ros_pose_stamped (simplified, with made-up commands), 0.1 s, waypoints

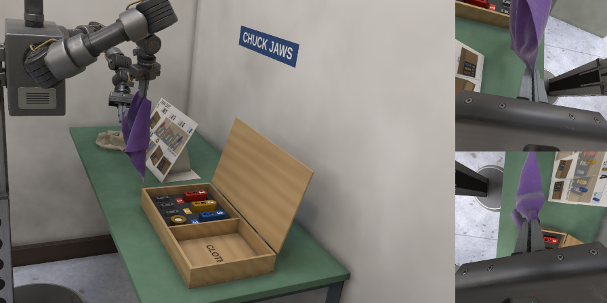R 422 -79 421, 2 23 -97, 90 42 12, 3. L 391 118 252, -14 -72 -68, -99 9 10, 2. Base. Camera -34 -1774 880, 42 84 -35, 91 -40 12
right_pose: {position: {x: 0.4217, y: -0.0794, z: 0.4208}, orientation: {x: -0.530, y: -0.840, z: -0.104, w: 0.055}}
right_gripper: {position: 0.0030}
left_pose: {position: {x: 0.3911, y: 0.1180, z: 0.2517}, orientation: {x: 0.632, y: -0.665, z: 0.231, w: 0.323}}
left_gripper: {position: 0.0018}
base: {forward: 0.0000, left: 0.0000, turn_left: 0.000}

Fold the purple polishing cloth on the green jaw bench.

right_pose: {position: {x: 0.4215, y: -0.0867, z: 0.4125}, orientation: {x: -0.557, y: -0.821, z: -0.106, w: 0.066}}
right_gripper: {position: 0.0035}
left_pose: {position: {x: 0.3948, y: 0.1271, z: 0.2637}, orientation: {x: 0.646, y: -0.671, z: 0.214, w: 0.293}}
left_gripper: {position: 0.0004}
base: {forward: 0.0000, left: 0.0000, turn_left: 0.001}
